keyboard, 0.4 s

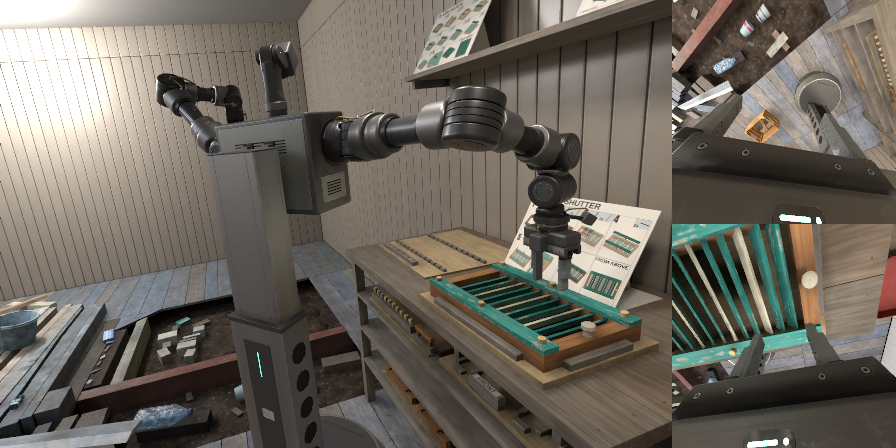R 447 376 804, 0 100 0, 30 0 -95, 59. L -422 93 1674, 0 100 0, 83 0 -55, 110. Base. Camera 560, -3 24 97, 99 11 0

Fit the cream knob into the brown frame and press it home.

R> a6 r5 w4
